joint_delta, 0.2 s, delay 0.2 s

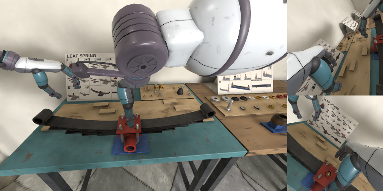R joints 150 35 -92 132 75 -86 92, 579 24 154, 0 0 -100, 99 12 0, 98, tips 21 -1 153, 30 117 155, 6 117 155. L joints -24 105 70 110 116 -46 -20, 718 298 170, 17 -20 -97, -63 73 -26, 57, tips 21 -19 153, 30 -97 155, 6 -96 155. Torso joints 275. Base. Head -4 31. Camera 269 -6 397, 85 -6 -52, -7 -100 0

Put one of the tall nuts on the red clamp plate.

R498509505496502511476501t500500500i500500500m500500500 L500500500500499500501499t500500500i500500500m500500500 B500500500
